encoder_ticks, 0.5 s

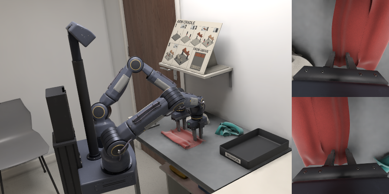R joints -5 61 25 72 -45 66 -60, 560 -32 13, 0 0 -100, 97 26 0, 32. L joints -18 48 -10 88 -16 49 -53, 522 119 13, 0 0 -100, -97 -26 0, 32. Torso joints 430. Base. Camera -104 -1548 913, 23 91 -35, 95 -28 -11
1988,2740,2332,2868,1532,2794,1361,32,1845,2592,1933,3050,1862,2608,1445,32,430,0,0,2048

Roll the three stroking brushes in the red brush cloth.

1991,2732,2331,2889,1531,2784,1368,17,1837,2586,1928,3066,1865,2599,1447,22,429,0,0,2048
